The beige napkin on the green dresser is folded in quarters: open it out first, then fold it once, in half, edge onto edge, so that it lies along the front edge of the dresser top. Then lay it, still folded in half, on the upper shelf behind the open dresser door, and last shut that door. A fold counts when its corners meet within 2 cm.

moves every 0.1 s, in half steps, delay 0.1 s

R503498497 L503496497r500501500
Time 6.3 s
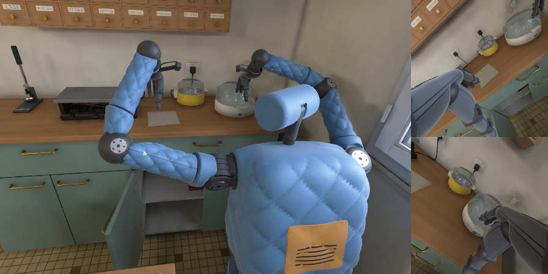C531 R550601522500600500483500599096t517487622i529606624m506607625r482607621e629578489 L460588463500600500517500402096t517513622i529394623m506393625r482393621e445592384

L501500502500502500500t500495502i499506501m500506500r501506500
L497506511500506500500t500489502i499511501m500512500r501512500
L493516523500512500500i499511501m500512500r501512500
R502498499 L490524535502520499500t500489500i499512500m500512500r501512500
L487532544502524499500t500490500i499512500m500512500r501512500
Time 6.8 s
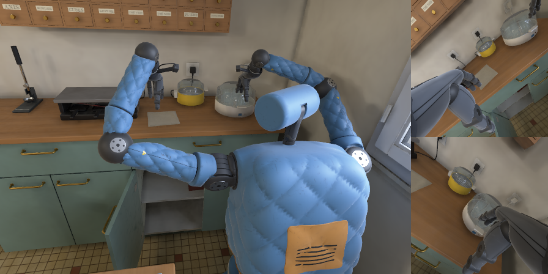C531 R550601522500600500483500599096t517487622i529606624m506607625r482607621e629578489 L458591467500600500510500401081t517503624i528405625m506405625r483405621e445593386

L484534549502526499500t500490500i499511500m500512500r501512500
L482534550503526501500t500488500i499511500m500512500r501512500
L483534547503526501500t500489500i499512500m500512500r501512500
L483536547502526499500t500490500i499512500m500512500r501512500
L484536549502526499500t500491500i499511500m500512500r501511500
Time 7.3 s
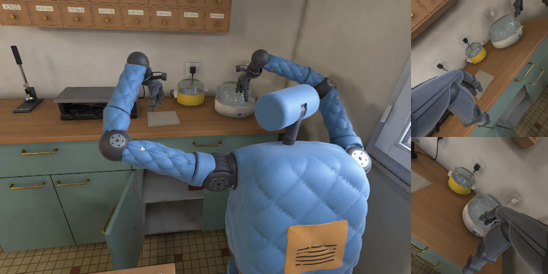C531 R550601522500600500483500599096t517487622i529606624m506607625r482607621e629578489 L453601480501600501485501401047t517487624i526424625m506423625r485423621e442596392

L485534551504524499500t500491500i499506500m500505500r500505500
L484534549504524501500t500498500i500501500m500501500r500503500
L484534549503526501500t500491498i499507498m500504499
L484534549502526499500t500498500i500501500m500502500
L484534549502526499500t500495499i500503499r500501500
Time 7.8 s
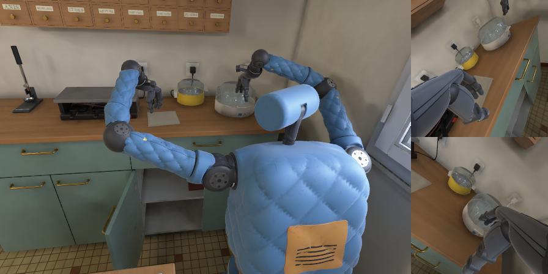C531 R550601522500600500483500599096t517487622i529606624m506607625r482607621e629578489 L448612495502600502462502408027t517476623i525434624m506432624r485431621e442594401

L482534550502526499500t501483496i499508498m500504499
L484534549504526501500t500499500i500499500m500499500
L485534547504524501500t500494499i500502500m500502499
L486534542502520499500t499508502i501494502m500498501
L490534537500516500500
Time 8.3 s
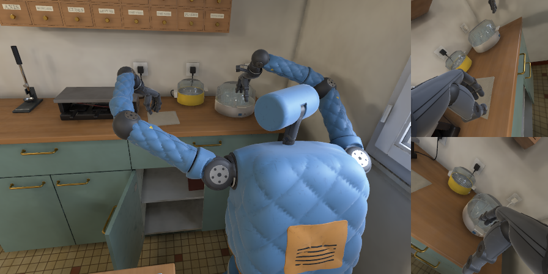C531 R550601522500600500483500599096t517487622i529606624m506607625r482607621e629578489 L443622509503600503441504419017t517469622i525436624m506434624r486432621e444592416

L494534527501510502500
L498532520
L498530515
L498528515
L500522515
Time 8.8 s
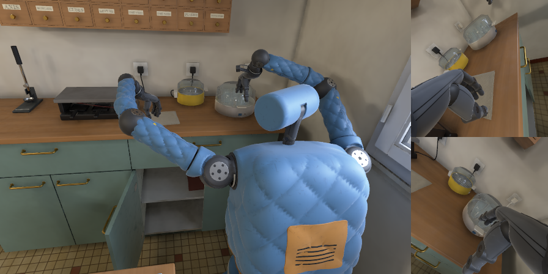C531 R550601522500600500483500599096t517487622i529606624m506607625r482607621e629578489 L441632516503600503436504423024t516473623i525433625m506433625r486432621e445595426

L502514508
L503506501
L502500499
hold
hold
hold
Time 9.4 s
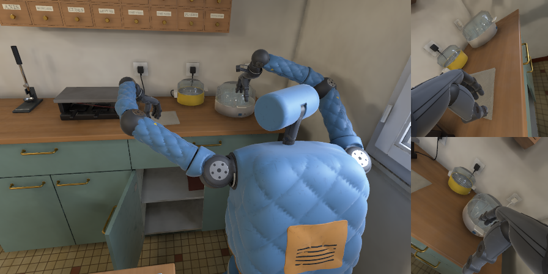C531 R550601522500600500483500599096t517487622i529606624m506607625r482607621e629578489 L441636518503600503436504423024t516474623i525433625m506433625r486432621e445596428

hold
hold
L505494494
L506492494
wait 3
L502498499
L502502499
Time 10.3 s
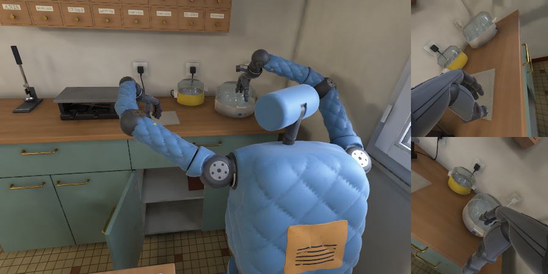C531 R550601522500600500483500599096t517487622i529606624m506607625r482607621e629578489 L441635518503600503436504423024t516474623i525433625m506433625r486432621e445596427

L504506499
L504508499
L502508499
L503508501
L503508501
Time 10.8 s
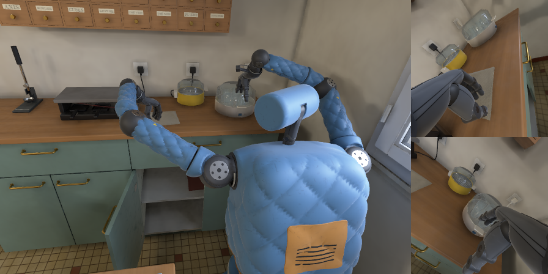C531 R550601522500600500483500599096t517487622i529606624m506607625r482607621e629578489 L441638518503600503436504423024t516474623i525433625m506433625r486432621e445597428

L503506501502500499500
L502506499
L504504499
L504502499
L503500497
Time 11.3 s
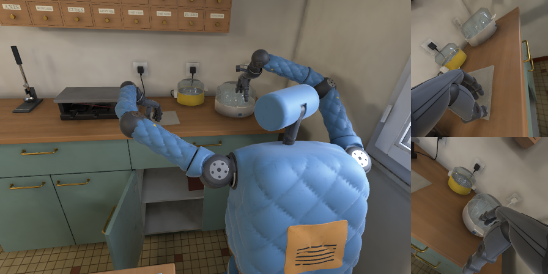C531 R550601522500600500483500599096t517487622i529606624m506607625r482607621e629578489 L441640519503600504436505423024t516474623i525433625m506433625r486432621e445598428

L503500497
L501500497
L501500497
L503500497
L503500497
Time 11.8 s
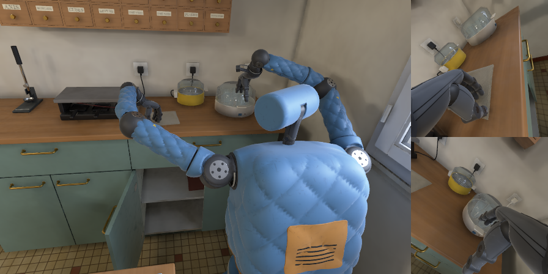C531 R550601522500600500483500599096t517487622i529606624m506607625r482607621e629578489 L441641519503600504436505423024t516474623i525433625m506433625r486432621e444598428

L501500497
hold
L504500499
L504500499
L503500497
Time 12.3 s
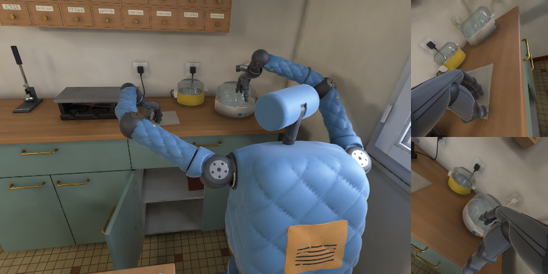C531 R550601522500600500483500599096t517487622i529606624m506607625r482607621e629578489 L441642519503600504436505423024t516474623i525433625m506433625r486432621e444599428

L503500497
L503502497
L503504497
hold
L501496497t501501501
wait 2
L503498497t501501500
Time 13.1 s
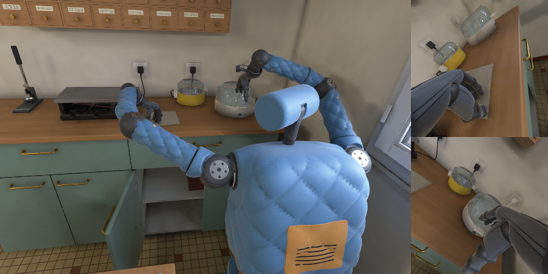C531 R550601523500600500483500599096t517487622i529606624m506607625r482607621e629578489 L441642519503600504436505423024t517474624i525433625m506433625r486432621e444599428

hold
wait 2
L503496495
L503500495
L503502497
L503504497
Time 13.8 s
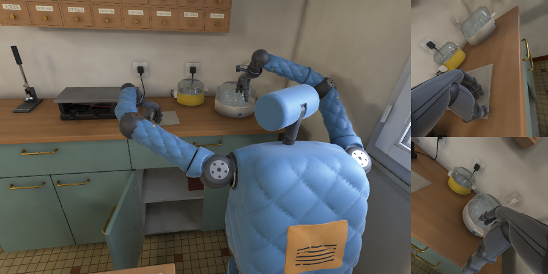C531 R550601522500600500483500599096t517487622i529606624m506607625r482607621e629578489 L441642519503600504436505423024t517474624i525433625m506433625r486432621e444599427

L503506497
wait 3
L501498497500500500500
hold
L504498499
hold
L503496497t500502501
hold
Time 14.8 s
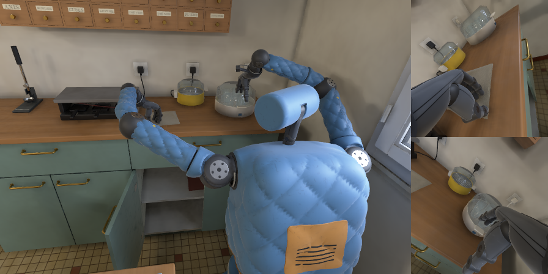C531 R550601522500600500483500599096t517487622i529606624m506607625r482607621e629578489 L441642519503600504436505423025t517474624i525433625m506433625r486432621e444599427

hold
Lt499502500
hold
L504500499498500501500t499506500i500496500m500496500r500496500
L504506499496500501500t500512499i501490500m500490500r499490500
L503508497497500503500t500520499i501485500m500485500r499488500
Lt500527498i502483500m500483500r499486500
Lt501533497i502480499m500480499r499484500
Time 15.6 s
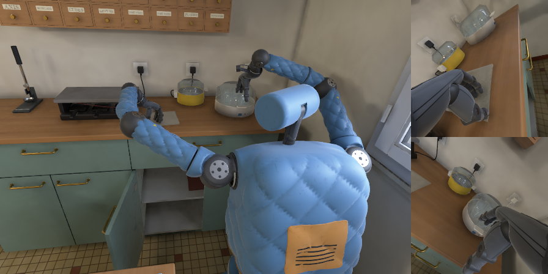C531 R550601522500600500483500599096t517487622i529606624m506607625r482607621e629578489 L441643519502600502436503423039t516480623i526424625m506424625r485424621e445598428

Lt501535495i502476498m500475499r498480500
Lt502530493i502476497m500474498
Lt500506500i502482496m500477498r499489499
L504502501t500492503i500497500m500485497r499494500
Lt499487505i499505502m500494498
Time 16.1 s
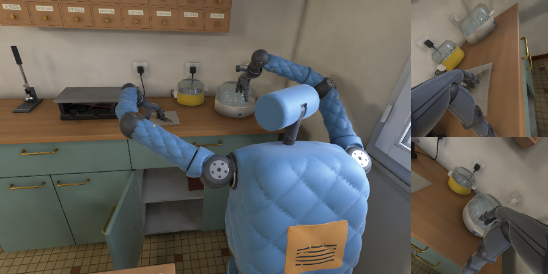C531 R549601522500600500483500599096t517487622i529606624m506607625r482607621e629578489 L441643519501600502436503423096t518523618i529391622m506390623r483401621e444599428

L507496502i499508503m500500501
L507496502t500493502i499507502m500507502
L507500502t500495502i499505502m500511503
L505500503m500510502
L505500503500500500500t500496501i500504501m500508501
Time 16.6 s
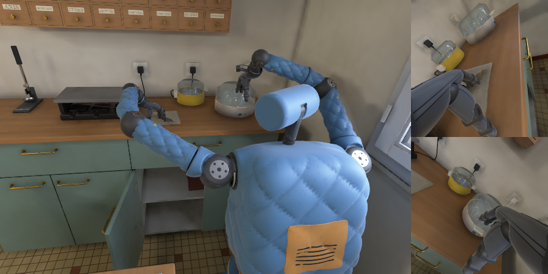C531 R550601522500600500483500599096t517487622i529606624m506607625r482607621e629578489 L442643520501600502436503423096t517510623i529396624m506390623r482397621e445598429

L505502503m500506501
L504502501i500501500m500505501
L504502501m500504501
L507502502i500499500m500504501
L507502502
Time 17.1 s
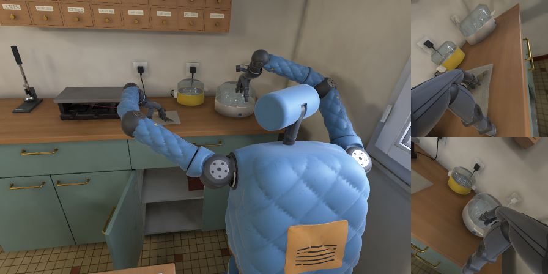C531 R550601522500600500483500599096t517487622i529606624m506607625r482607621e629578489 L443643521502600503436503423093t517508623i528400625m506397624r482397621e445598430

L505502503t500499500i500498499
L505504503
L507504502t500501500m500499500
L506504500498500501500i500499500
L505504503m500497500
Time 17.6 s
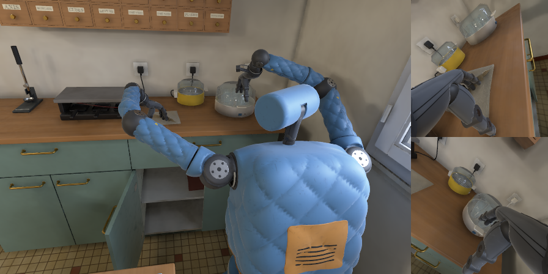C531 R550601522500600500483500599096t517487622i529606624m506607625r482607621e629578489 L444643522502600503436504423092t517508623i529398624m506401625r482397621e446598431

L505504503
Lm500497500
L504502499t500498500m500496500
hold
Lm500497501
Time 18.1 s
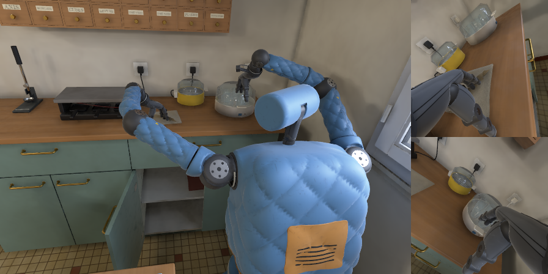C531 R550601522500600500483500599096t517487622i529606624m506607625r482607621e629578489 L444643523502600503436504423095t517509623i529397624m506398624r482397621e446598432

hold
Lt501498500
Lt501498500
Lt501498500
Lt500498500
L503498497t500497500
L503490497
L507474502t500500501m500501500
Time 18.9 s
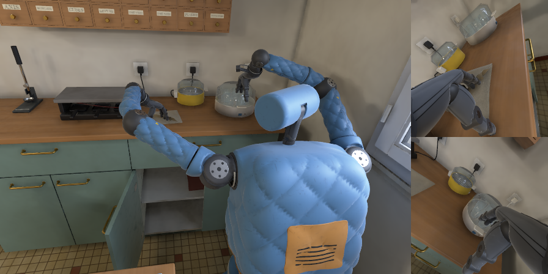C531 R550601522500600500483500599096t517487622i529606624m506607625r482607621e629578489 L444643523502600503436504423093t517506623i529397624m506396625r482397621e446598432

L510460505t500503501
L510458505e511496522
L508464506t500503500e509500522
L508480504
hold
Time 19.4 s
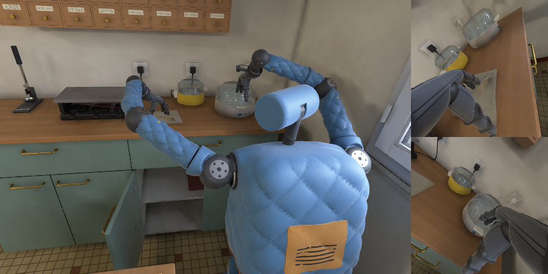C531 R550601522500600500483500599096t517487622i529606624m506607625r482607621e629578489 L446635525502600502436503423095t517508623i529397624m506396625r482397621e448596434

hold
L501496497
Lt500496501i500502501
L504496501t500490500i499508500m500506499r501506500
L508496504t500486500i499513500m500511499r501511500
L511496507t500488500m500511500r501511500
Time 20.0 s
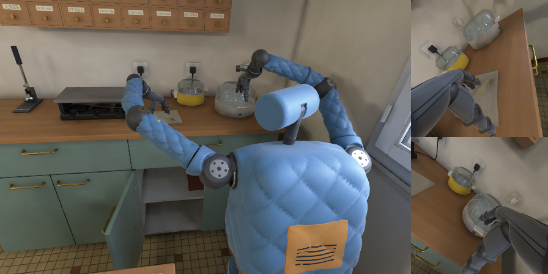C531 R550601522500600500483500599096t517487622i529606624m506607625r482607621e629577489 L446634525502600502436503423090t517506624i528400625m506397625r482398621e448595435

L513494508t500489500i499509499m500513500r501510500
L514494510498500501500t500494500i499510500m500512500r501511500
L514494512t500495500i499505500m500511500r501511500
L514496512t499496500i499506500m500505500r500504500
L514494512501500502500t499496500m500503500r500504500
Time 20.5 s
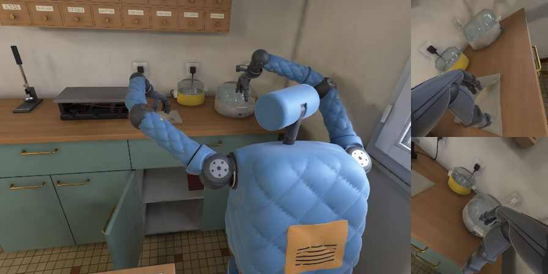C531 R550601522500600500483500599096t517487622i529606624m506607625r482607621e629577489 L449634528502600501436502423057t517491624i527417625m506417624r484416621e450595438

L516494512t500494500i500505500e508508520
L516494510t500501500i500501500r500501500e507510523
L512496511498500501500t500495500i500503500m500502500r500501500e512510526
L512494513t500501500i500499500m500501500e514508525
L513494508e510508524
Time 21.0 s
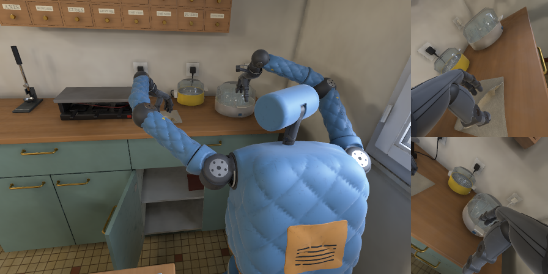C531 R550601522500600500483500599096t517487622i529606624m506607625r482607621e629578489 L452633532501600500436501423050t517487624i526421625m506420624r484419621e452596442

L510496505e508508518
Lt500501500e506506513
L506496498501500502500
hold
hold
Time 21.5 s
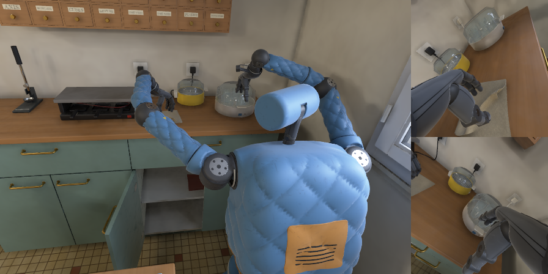C531 R550601522500600500483500599096t517487622i529606624m506607625r482607621e629577489 L454633534500600500436500423049t517487624i527421625m506420624r484420621e453596444

L502504499500496500500
L504510501500494500500
L506518505500492500500
L506522505500492500500
L505522503500494500500
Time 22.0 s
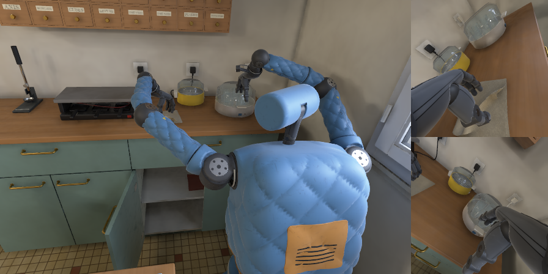C531 R550601522500600500483500599096t517487622i529606624m506607625r482607621e629577489 L454636535500600500439500421049t517487624i527420625m506420624r484420621e452597443

L504518499
L503514497
L503508497
L503502497
hold
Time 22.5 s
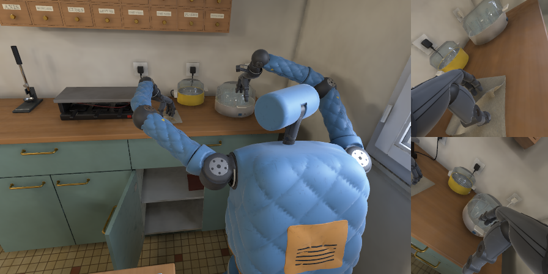C531 R550601522500600500483500599096t517487622i529606624m506607625r482607621e629577489 L454641536500600500441500419049t517487624i527420625m506420624r484420621e451598443

hold
L502496499
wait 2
Lt500497500i500503500m500503500r500503499
Lt500495500i500505500m500505500r500505499
L503496497r500505500
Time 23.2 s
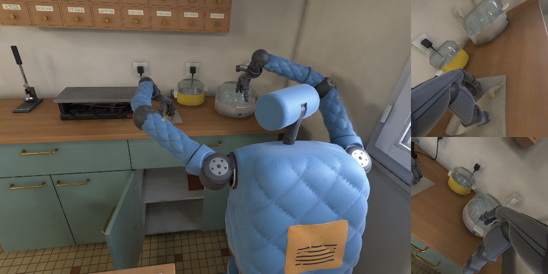C531 R550601522500600500483500599096t517487622i529606624m506607625r482607621e629577489 L454641536500600500441500419047t517486624i526422625m506422624r485421621e451599443

Lt500495500i500505500m500505500r500505500
Lt500496500i500505500m500505500r500505500
Lt500496500i500505500m500505500r500505500
Lt500496500i500505500m500505500r500505500
Lt500496500i500505500m500505500r500505500
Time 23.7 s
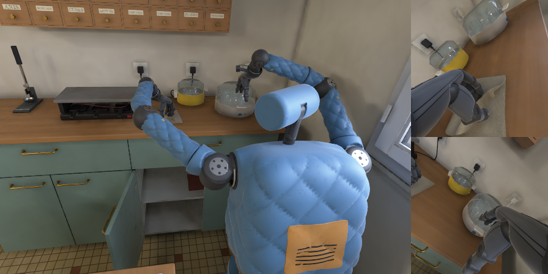C531 R550601522500600500483500599096t517487622i529606624m506607625r482607621e629577489 L454641536500600500441500419033t517479624i526429625m506429624r485429621e451599443

Lt500496500i500505500m500505500r500505500
Lt500495500i500505500m500505500r500505500
Lt500495500i500505500m500505500r500505500
Lt500495500i500505500m500505500r500505500
Lt500495500i500505500m500505500r500505500
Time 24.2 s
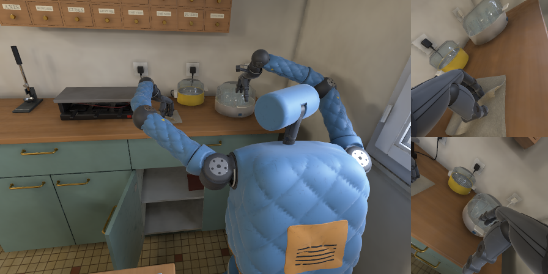C531 R550601522500600500483500599096t517487622i529606624m506607625r482607621e629577489 L454641536500600500441500419019t517473624i525437625m506437624r486436621e451599443

Lt500495500i500505500m500505500r500505500
Lt500495500i500505500m500505500r500505500
Lt500495500i500505500m500505500r500505500
Lt500495500i499505500m500505500r500505500
Lt500495500i499506500m500505500r500505500
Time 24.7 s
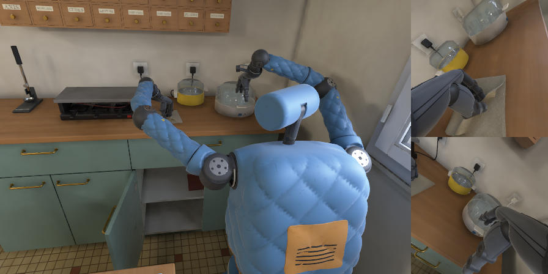C531 R550601522500600500483500599096t517487622i529606624m506607625r482607621e629577489 L454641536500600500441500419005t517466624i524444625m506444625r487444621e451599443

Lt500495500i499506500m500505500r500505500
Lt500495500i499506499m500505500r500505500
Lt500493500m500505500r500505500
Lt500494499i500503499m500503499
Lt501490497i499506498m500503498
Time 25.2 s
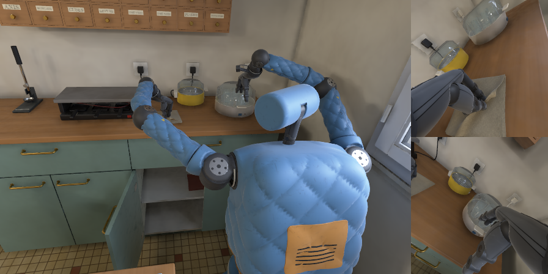C531 R550601522500600500483500599096t517487622i529606624m506607625r482607621e629577489 L454641536500600500441500419000t516463625i524449625m506450626r487451621e451599443

Lt502485495i499510497m500504498
Lt502481494i499512496m500505498
Lt502482494
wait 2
R503496497 L503496497
R503486495 L503486495
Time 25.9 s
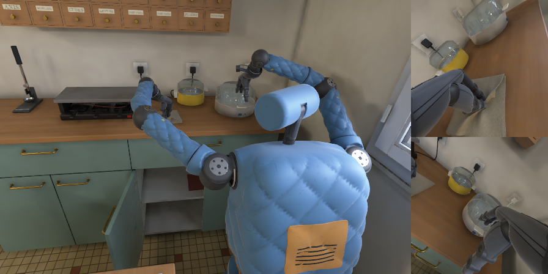C531 R550601522500600500483500599096t517487622i529606624m506607625r482607621e629577489 L454641536500600500441500419000t516462625i524449625m506453624r487452621e451599443

R505472494e496486493 L503470495e508488506
R504456492503500501500e495472489 L505452494e513474508
R504444492e493462483 L505442494501500502500t503482494e520464510
R503452495e491464484 L503450495e521466512
R503460501e491468486 L501458497e519470513
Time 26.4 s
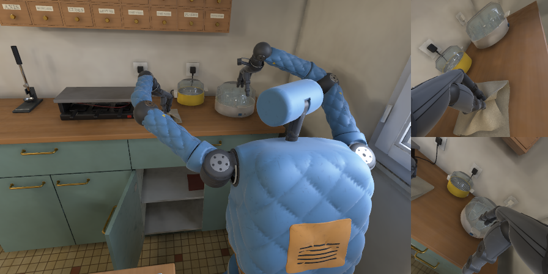C531 R550592521500600501483499599096t517487622i529606624m506607625r482607621e628571486 L454632535500600500441500419000t516461625i524449625m506453624r487452621e453593443

R503464501e492470488 L504462499500500500500e519474513
R504464499e493472490 L504464499e519476513
R503464497e493472490 L503464497e521474514
R501466497e493472490 L503466497e521476514
R502466499e493472490 L503466497e522478518
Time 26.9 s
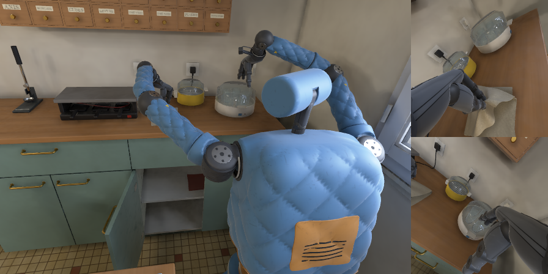C531 R550582521500600501483499599096t517487622i529606623m506607625r482607621e627562482 L454622535500600500441500419000t516461625i524449625m506453624r487452621e457584444

R503466501500500500500e493472490 L502464499e525478519
R503464501e491470490 L502464499e528478523
R503470501e493470492 L504472499e530480522
R503486501498500501500e495484497 L504486499
L504498499498500501500
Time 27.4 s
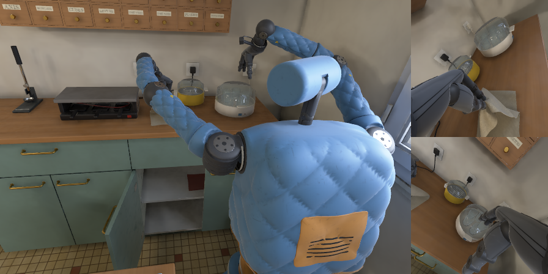C531 R550573522500600501483499599096t517487622i529606623m506607625r482607621e626552479 L454614536500600500441500419000t516461625i524449625m506453624r487452621e463577447

R503502501
hold
L504492492
hold
hold
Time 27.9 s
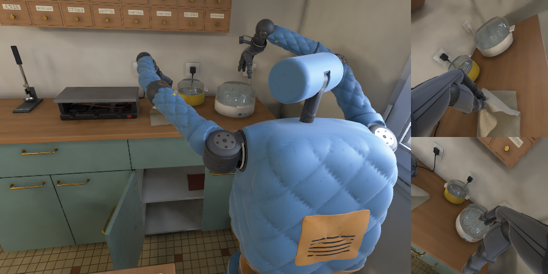C531 R550574523500600500483500599096t517487622i529606623m506607625r482607621e626552479 L454614536500600499441499419000t516461625i524449625m506453624r487452621e464577448

hold
R499498498501500502500
R494500495500502506500
R489500493497502509500
R485502492495502512500
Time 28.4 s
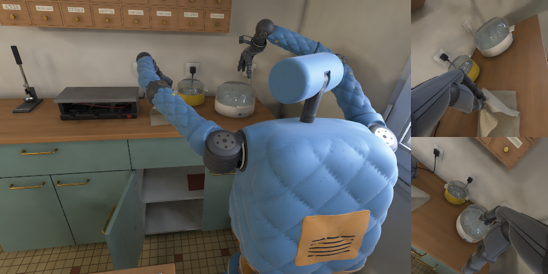C531 R549574522498600500483500599096t517487622i529606623m506607625r482607621e626552479 L454614536500600499441499419000t516461625i524449625m506453624r487452621e464576448

R480504490496504514500e496504501
R475506487495504518500e498500501
R472504484492506521500e499506503
R469506482489506524500e498512507
R464506480488506529500e498508507
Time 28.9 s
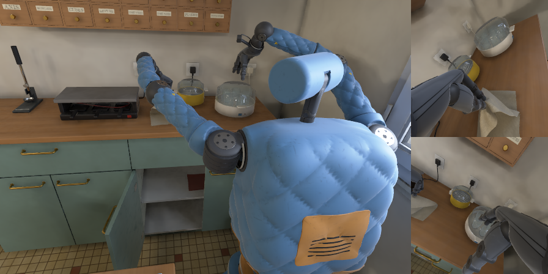C531 R541575520483598495487503599096t517487622i529606623m506607625r482607621e626553479 L454614536500600499441499419000t516461625i524449625m506453624r487452621e464576448

R461504477485508532500e500508506
R458502473481510533500e498512507
R455504470477512534500e496514508
R454502466475512535500e498514507
R455498464472514538500e500514508
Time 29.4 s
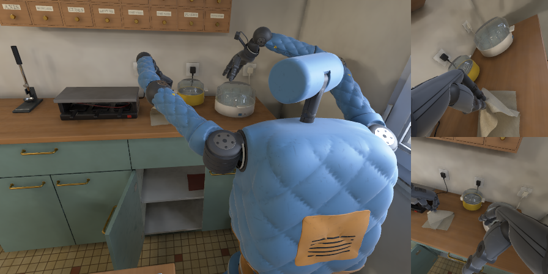C531 R528577513455587482493516598096t517487622i529606623m506607625r482607621e626555481 L454614536500600499441499419000t516461625i524449625m506453624r487452621e464576448

R456496459466514540500e499512509
R456494459460516540500e500514508
R457492457456516539500e497516509
R458490454451518538500e501520510
R462486453446518540500e503516510
